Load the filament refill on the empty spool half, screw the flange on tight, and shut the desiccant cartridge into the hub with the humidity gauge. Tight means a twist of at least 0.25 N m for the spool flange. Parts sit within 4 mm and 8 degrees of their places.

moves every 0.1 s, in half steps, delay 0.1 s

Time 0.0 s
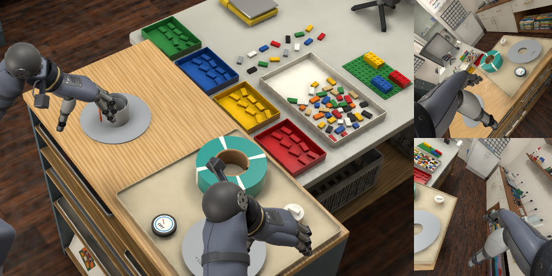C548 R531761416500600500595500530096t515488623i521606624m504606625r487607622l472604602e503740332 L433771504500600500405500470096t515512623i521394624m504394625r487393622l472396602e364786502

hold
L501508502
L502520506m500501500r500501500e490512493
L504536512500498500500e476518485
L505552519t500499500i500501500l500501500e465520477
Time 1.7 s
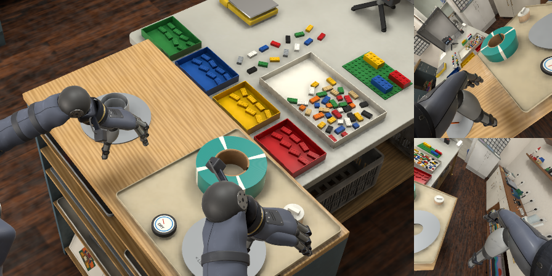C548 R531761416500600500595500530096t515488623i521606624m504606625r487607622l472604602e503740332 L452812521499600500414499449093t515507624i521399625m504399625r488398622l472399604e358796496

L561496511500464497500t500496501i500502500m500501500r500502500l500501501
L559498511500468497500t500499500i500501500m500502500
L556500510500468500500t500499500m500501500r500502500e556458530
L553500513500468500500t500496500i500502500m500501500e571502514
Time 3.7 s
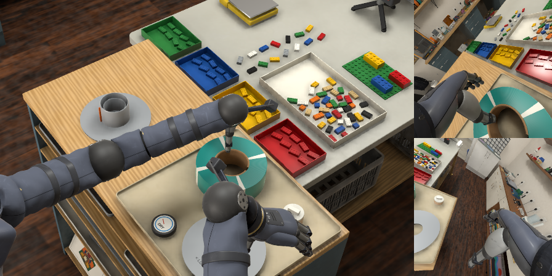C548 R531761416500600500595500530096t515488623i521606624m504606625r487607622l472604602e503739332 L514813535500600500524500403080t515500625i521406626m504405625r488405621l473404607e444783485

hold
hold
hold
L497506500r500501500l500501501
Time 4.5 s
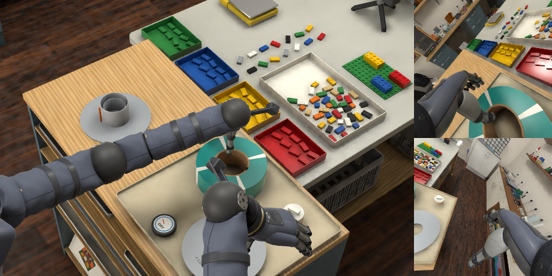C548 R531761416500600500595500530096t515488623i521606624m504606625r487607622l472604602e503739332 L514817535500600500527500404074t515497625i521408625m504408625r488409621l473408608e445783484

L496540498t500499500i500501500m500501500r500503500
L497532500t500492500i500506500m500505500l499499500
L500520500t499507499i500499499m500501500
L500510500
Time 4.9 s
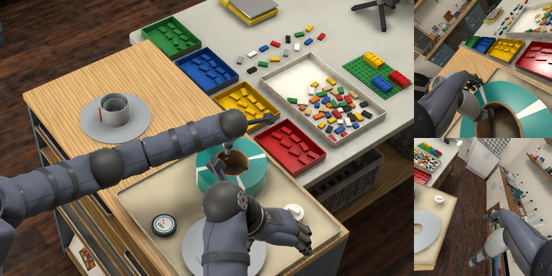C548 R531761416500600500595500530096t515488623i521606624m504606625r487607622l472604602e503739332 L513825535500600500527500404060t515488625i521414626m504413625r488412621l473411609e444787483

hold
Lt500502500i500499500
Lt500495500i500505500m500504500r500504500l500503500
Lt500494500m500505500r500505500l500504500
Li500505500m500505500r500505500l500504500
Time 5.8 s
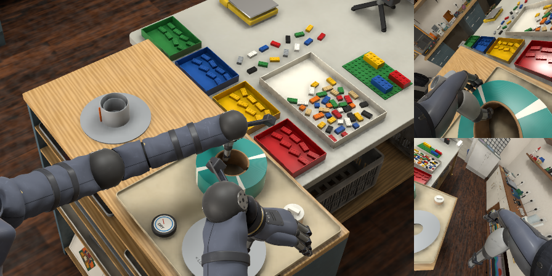C548 R531761416500600500595500530096t515488623i521606624m504606625r487607622l472604602e503739332 L513826535500600500527500404050t515486624i521421625m504420625r488420621l472418609e444787483

Lt500501500i500499500m500505500r500505500l500505500
Li500499500m500505500r500505500l500505500
Lt500493500i500504500m500501500r500504500l500504500
Lt502478496i500512498m500505498
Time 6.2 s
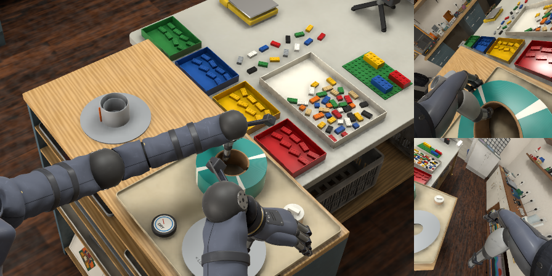C548 R531761416500600500595500530096t515488623i521606624m504606625r487607622l472604602e503739332 L513826535500600500527500404048t515486624i521421625m504425626r488426621l472424609e444787483

Lt503465491i500519496m500509497
Lt503462488i499521495m500511496
Lt503462488i499522495m500513497r500505499l500502500
L500496500i499523495r500506499
L499492498
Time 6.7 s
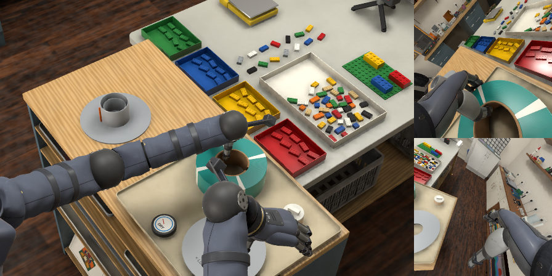C548 R531761416500600500595500530096t515488623i521606624m504606625r487607622l472604602e503739332 L513826535500600500527500404043t515482624i521423625m504425625r488428621l472427609e444787483

L500484500
L500474500
L500466500
L499466498
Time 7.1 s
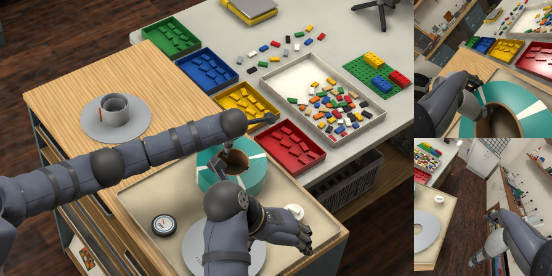C548 R531761416500600500595500530096t515488623i521606624m504606625r487607622l472604602e503740332 L513824535500600500527500404043t516483625i521424625m504426625r488430621l472428609e444787483

L500470497
L500470497t501460486i499521495m501510497
L499478496496500498500
hold
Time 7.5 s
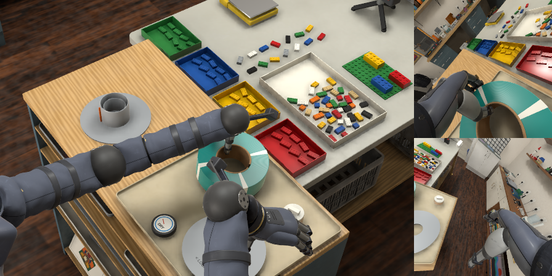C548 R531761417500600500595500530096t515488623i521606624m504606625r487607622l472604602e503739332 L513819535499600501527502404043t516484625i520424625m504427625r488431621l472428609e444785484

hold
L499492498495500496500
hold
hold
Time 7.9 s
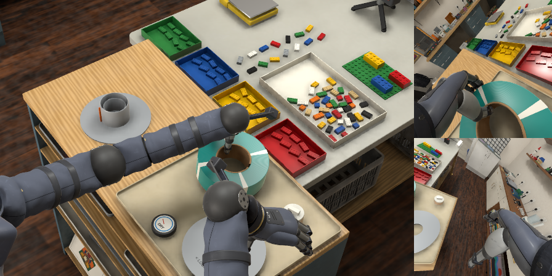C548 R531761417500600500595500530096t515488623i521606624m504606625r487607622l472604602e503739332 L513819535500600501527501404043t516484625i520424625m504427625r488431621l472428609e444785484

Lt500460486i500521495
hold
L498488497
L496488495
L495488496
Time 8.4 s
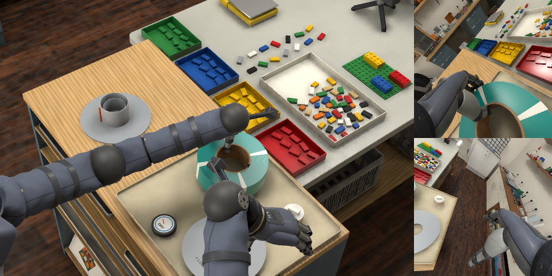C548 R531761416500600500595500530096t515488623i521606624m504606625r487607622l472604602e503739332 L513819535500600501527501404043t515484625i521425625m504427625r488430621l472428609e444785484

hold
hold
hold
hold
hold
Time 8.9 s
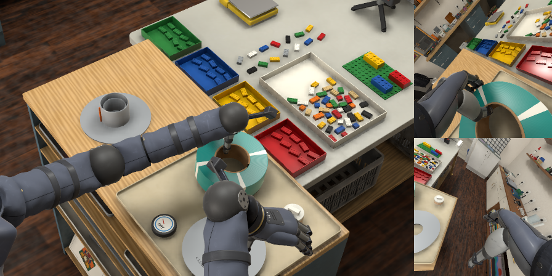C548 R531761416500600500595500530096t515488623i521606624m504606625r487607622l472604602e503739332 L513819535500600500527501404043t515484625i521425625m504427625r488430621l472428609e444785484

Lt500460486
hold
hold
L498490497494500499500
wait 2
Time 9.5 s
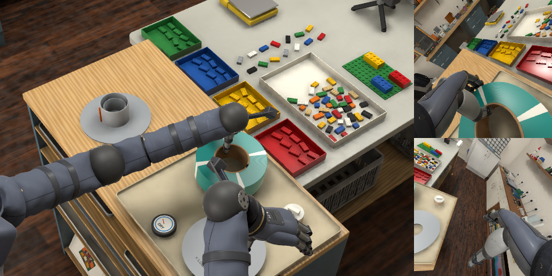C548 R531761416500600500595500530096t515488623i521606624m504606625r487607622l472604602e503739332 L513819535500600500527500404043t515484625i521425625m504426625r488430621l472428609e444785484

hold
hold
L500488500496502498500
L498484501495504496500
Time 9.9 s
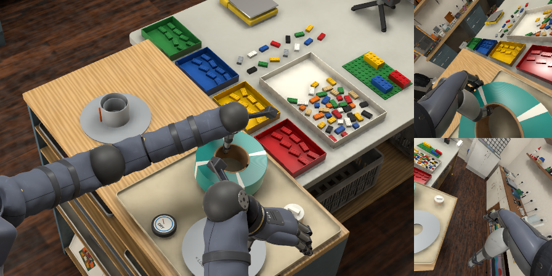C548 R531761416500600500595500530096t515488623i521606624m504606625r487607622l472604602e503739332 L513819535499600500526500404043t515484625i521425625m504426625r488430621l472428609e444785484

L496478505495508496500
L495472506493512498500
L494466509493516498500e482490519
L494462509493520498500
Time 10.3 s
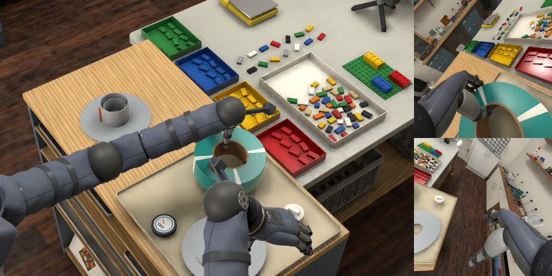C548 R531761416500600500595500530096t515488623i521606624m504606625r487607622l472604602e503739332 L513816536500600498520498402043t514484625i521425625m504426625r488430621l472428609e443785485

L493462513490524497500
L492462516490526497500
L486470521493528498500
L483478521493530498500
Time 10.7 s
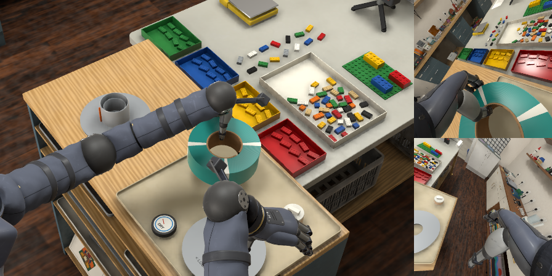C548 R531761416500600500595500530096t515488623i521606624m504606625r487607622l472604602e503740332 L512810540500600495501495400043t514484625i521425625m504426625r488430621l472428609e439783490

L481484522493532498500
L480484520493532498500
L477486520493530498500
L477486520494530499500e461496522
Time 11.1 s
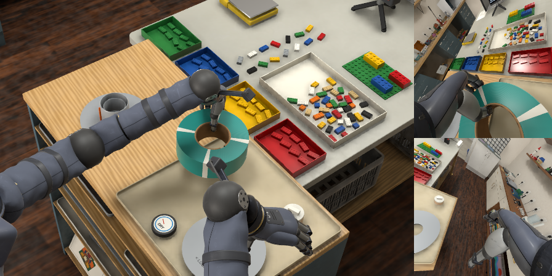C548 R531761417500600500595500530096t515488623i521606624m504606625r487607622l472604602e503740332 L508808544500600493478494403043t514484625i521425625m504426625r488429621l472428609e432784495

L475486519494530499500
L472486519494530499500
L472486519494530499500
L472486519494532499500
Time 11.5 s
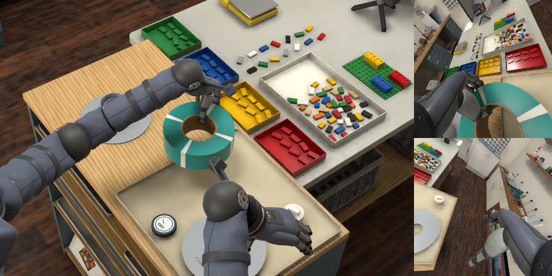C548 R531761417500600500595500530096t515488623i521606624m504606625r487607622l472604602e502740332 L503807549499600493457493410043t514484625i521425625m504426625r488429621l472428609e423784499

L471488518494532499500
L472490516496530501500
L472490516494530502500
L471492515494530502500
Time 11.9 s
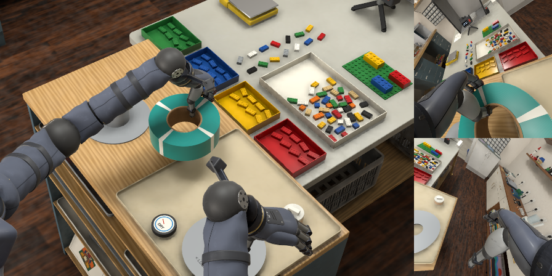C548 R531761417500600500595500530096t515488623i521606624m504606625r487607622l472604602e503740332 L497806553498600492437493423043t514484625i521425625m504426625r488429621l472428609e416784503

L469492512494530502500
L469490512495530504500
L470490510497530502500
L470490510497530502500
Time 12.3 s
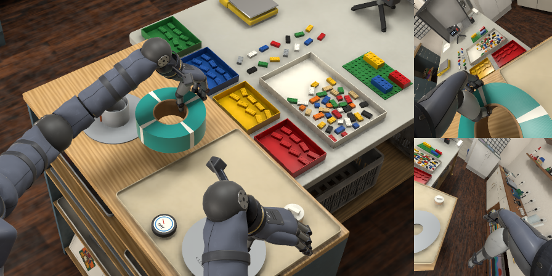C548 R531761417500600500595500530096t515488623i521606624m504606625r487607622l472604602e503740332 L491806557496600491421491439043t513483625i521425625m504426625r488429621l472428609e412783504

L469492509495530504500t503460486m501510498
L468490507495532504500
L466490506498532504500e484486505
Re502496499 L465490504498530504500
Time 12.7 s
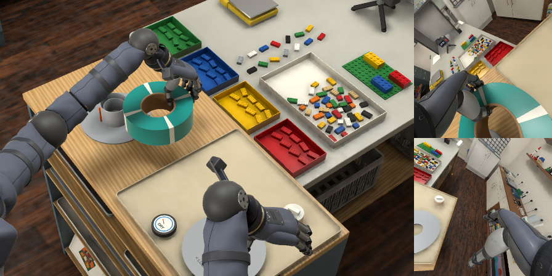C548 R531761417500600500595500530096t515488623i521606624m504606625r487607622l472604602e503740332 L485806559494599491409491460043t514483625i521425625m504426625r488429621l472428609e409781506

L464492505498530504500
L463490508498530504500
L461496505498532504500t504460486
L462492506500532503500
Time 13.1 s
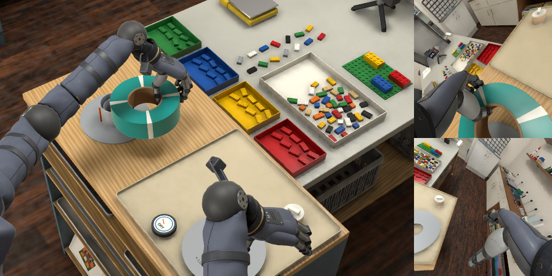C548 R531761416500600500595500530096t515488623i521606624m504606625r487607622l472604602e503739332 L477806561493599493402491481043t514483625i521425625m505426625r488429621l472428609e405778507

L461494505499530506500
L458492504499530506500
L460492503501532504500
L460490503501532504500
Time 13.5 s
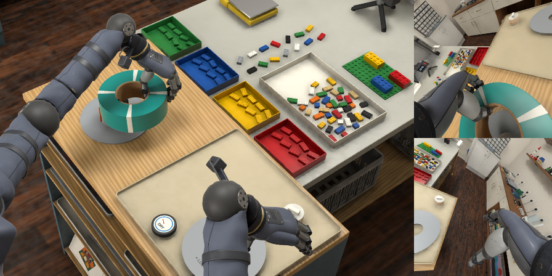C548 R531761417500600500595500530096t515488623i521606624m504606625r487607622l472604602e503739332 L469807564491599495400492504043t514483625i521425625m505426625r488429621l472428609e405775508

L458492502499530506500
L457494500499528506500
L462494499501524504500
L469490499501522504500
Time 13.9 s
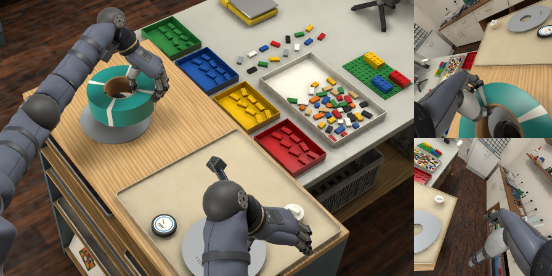C548 R531761417500600500595500530096t515488623i521606624m504606625r487607622l472604602e503739332 L460807565491600496404492526043t514483625i521425625m505426625r488429621l472428609e406771509

L475490497501518504500
L479492496502514506500
L483494498502510506500
L489492499504506505500
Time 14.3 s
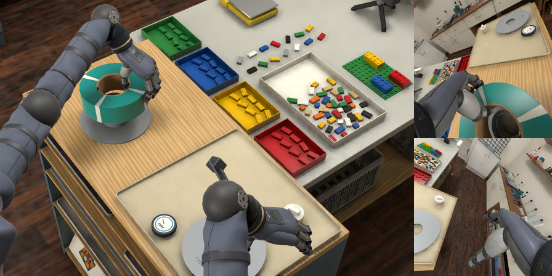C548 R531761417500600500595500530096t515488623i521606624m504606625r487607622l472604602e503739332 L455807566490599498408492538043t514483625i521425625m505426625r488429621l472428609e406768509

hold
hold
hold
L499490496504500505500t504460486m500510498
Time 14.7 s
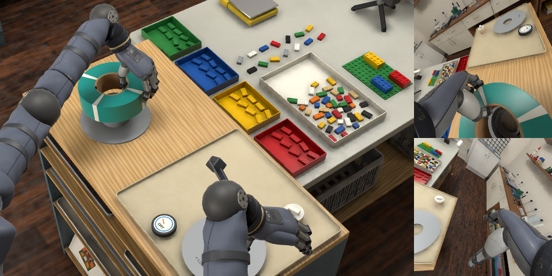C548 R531761417500600500595500530096t515488623i521606624m504606625r487607622l472604602e503739332 L454807566490600499408492539043t514483625i521425625m505426625r488429621l472428609e406767509

hold
L499492496
hold
L501492494504500505500
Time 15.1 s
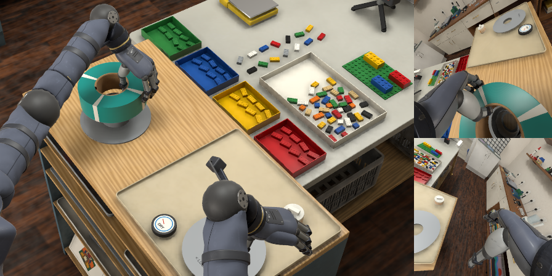C548 R531761417500600500595500530096t515488623i521606624m504606625r487607622l472604602e503739332 L454808566490599499408491539043t515483625i521424625m504426625r488429621l472428609e406768509

L501492494505500506500
L501494494504500509500
L501496494503498508500
L501496494505498506500
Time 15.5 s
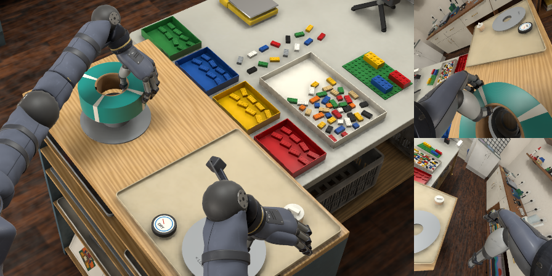C548 R531761417500600500595500530096t515488623i521606624m504606625r487607622l472604602e503739332 L455808566488599501409488539043t515483625i521424625m504426625r488429621l472428609e405769509

L499498496
L500498497
L500498497
L501498494502500506500
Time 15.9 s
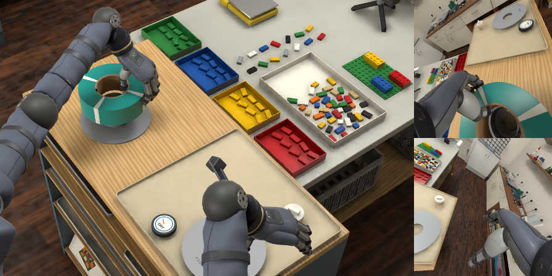C548 R531761417500600500595500530096t515488623i521606624m504606625r487607622l472604602e503739332 L455810566487599502408487538043t515483625i521424625m504426625r488429621l472428609e405770509

L501498494
L499498496
L499498496
L499498496
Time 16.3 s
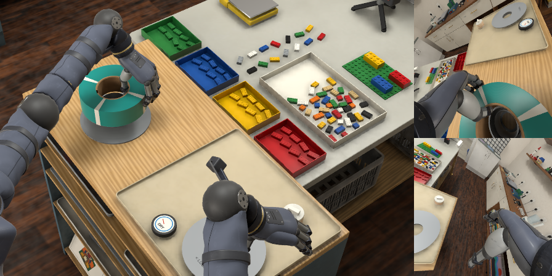C548 R531761417500600500595500530096t515488623i521606624m504606625r487607622l472604602e503739332 L455811566486599502409487538043t515483625i521424625m504426625r488429621l472428609e405770509

L499498498
L499498498
L498498497
L499498496
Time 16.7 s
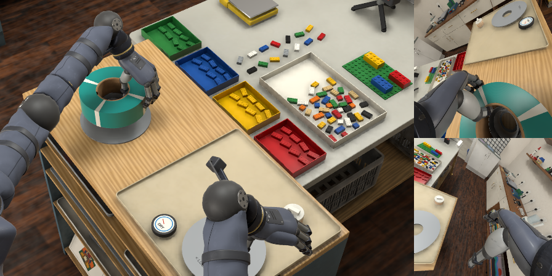C548 R531761417500600500595500530096t515488623i521606624m504606625r487607622l472604602e503739332 L455813566486599502408487538043t515483625i521424625m504426625r488429621l472428609e405771509

L499496496
L499494496
hold
hold
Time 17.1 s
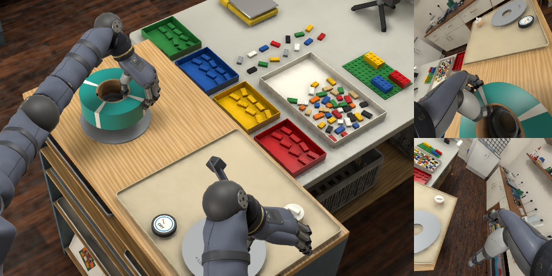C548 R531761417500600500595500530096t515488623i521606624m504606625r487607622l472604602e503739332 L455814566486599502408487538043t515483625i521424625m504426625r488429621l472428609e405771509

hold
L499492496
L501494494
L501498494
L499500496
L499502496
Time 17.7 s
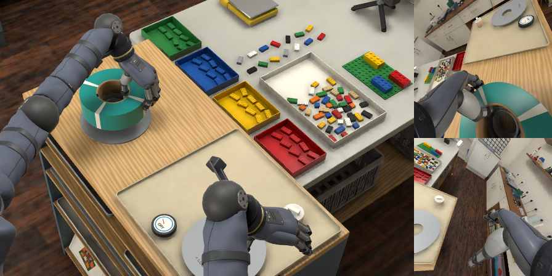C548 R531761417500600500595500530096t515488623i521606624m504606625r487607622l472604602e503739332 L455815566486599502408487538043t515483625i521424625m504426625r488429621l472428609e405772509

L499502496
L499502496
L499502496
L499502496t502460486i498521495r501505499
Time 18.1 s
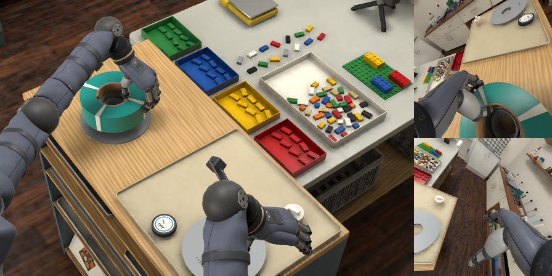C548 R531761417500600500595500530096t515488623i521606624m504606625r487607622l472604602e503739332 L455817566486599502408487538043t515483625i521424625m504426625r488429621l472428609e405773508

L499502496
L499500496
L499496496
hold
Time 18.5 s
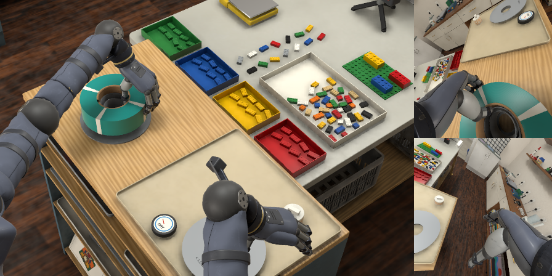C548 R531761417500600500595500530096t515488623i521606624m504606625r487607622l472604602e503739332 L455819566486599502408487538043t515483625i520424625m504426625r488430621l472428609e405774508

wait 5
Lt501460486i500521495
hold
hold
L499498496500500500500t500479495i499511498m500505499r500502500
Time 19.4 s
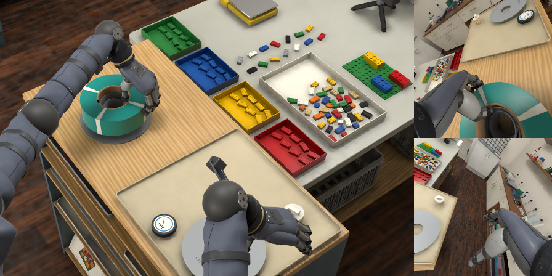C548 R531761417500600500595500530096t515488623i521606624m504606625r487607622l472604602e503739332 L455820566486599502408487538043t515483625i520424625m504426625r488430621l472428609e405774508

Lt501500500i499500500m500501500r500501500
L499494496t500501500i500498500m500499500r500499500l500498500
L500492497502500503500t500502500i500497500m500498500r500497500l500497500
L500496497t500502500i500497500m500496500r500496500l500495500
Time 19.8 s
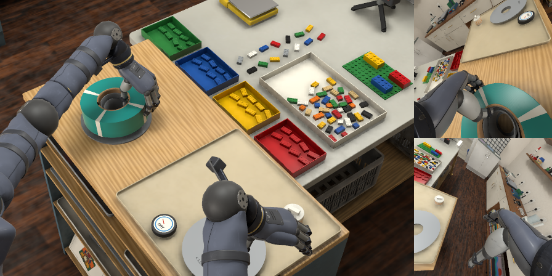C548 R531761416500600500595500530096t515488623i521606624m504606625r487607622l472604602e503739332 L455820565487599501408488538047t515486625i520423625m504425626r488429622l472428609e404774508

Lt500509499i500492500m500491500r500489500l500490500
Lt500514499i500484500m500484500r500485500l501485499
Lt500511500i501488500m500488500r500485500l501487499
Lt500505500i501495499r500490500
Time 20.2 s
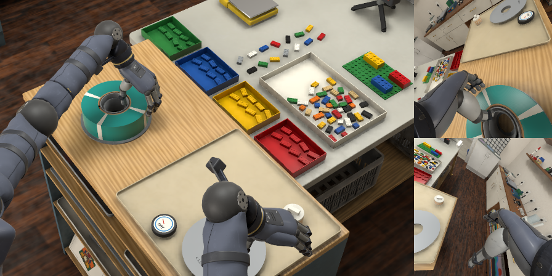C548 R531761416500600500595500530096t515488623i521606624m504606625r487607622l472604602e503740332 L455819565487599502408487538065t515494624i520413626m504415626r488418622l472416609e404774508

hold
Lt500499500i500501500l500498499
hold
hold
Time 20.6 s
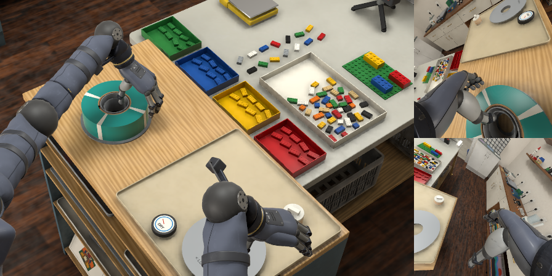C548 R531761416500600500595500530096t515488623i521606624m504606625r487607622l472604602e503740332 L455819565486599502408487538075t515499624i521408625m504409626r488408622l473409608e404774508

hold
hold
L501500502
L500502503
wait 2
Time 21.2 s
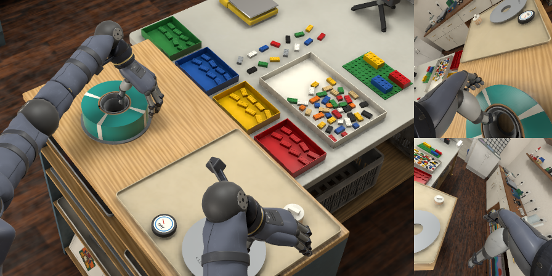C548 R531761416500600500595500530096t515488623i521606624m504606625r487607622l472604602e503739332 L455820565487599502408487538075t515498624i521408625m504409626r488408622l473410609e405774508

hold
L502490499499498496500m500499500l499496499
L503478498500498493500t500501500i500498500m500498500r500498500l499495498
L505466494497496487500
L509460488498492484500t500502500i500498500m500498500r500498500l500497499
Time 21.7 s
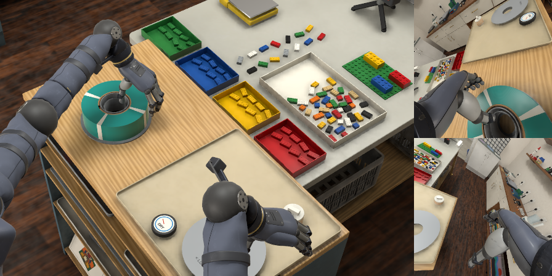C548 R531761416500600500595500530096t515488623i521606624m504606625r487607622l472604602e503739332 L455818565489599502408489537076t515499624i521408625m504408626r488407622l473407608e404774508

L519468478499484486500
L526482468500478490500t500502500i500499500m500498500r500498500
L538494454498472494500i500499500
L547498443499468498500t500502500i500498500l500499500
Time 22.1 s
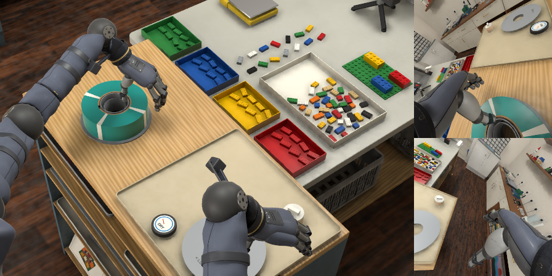C548 R531761416500600500595500530096t515488623i521606624m504606625r487607622l472604602e503739332 L459811561499600501404499527080t515501624i521406625m504406626r488405622l472404607e394780508

L556500435499468498500t500501500
L559500432499468498500t500501500i500498500m500498500r500499500l500498499
L562502427499468498500i500499500
L564504423500466500500t500501500i500499500r500498500
